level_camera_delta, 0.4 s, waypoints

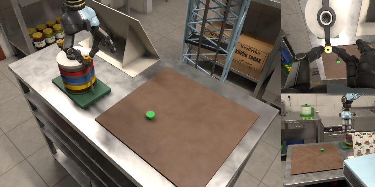R -197 499 719, 1 100 0, 78 -1 63, 22, tips 0 -24 176, 30 94 176, 0 22 178, -30 95 176. Base. Camera 718, 0 69 72, 100 1 0

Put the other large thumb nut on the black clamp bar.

R500506500500500500486t500509497i500500500m500486495r500500500 B500500500
